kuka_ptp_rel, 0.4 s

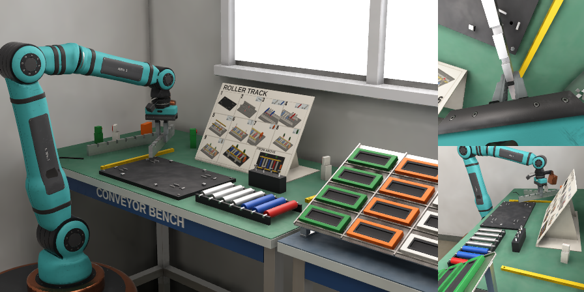R joints -15 -15 121 0 73 -37, 483 114 892, 1 1 -100, -79 62 0, 14. Base. Camera -518 -2156 1508, 46 85 -25, 88 -48 -1

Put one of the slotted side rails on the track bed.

PTP_REL {A1 15.25, A2 -2.66, A3 2.05, A4 -0.03, A5 0.64, A6 -46.69}
GRIP(0.2)
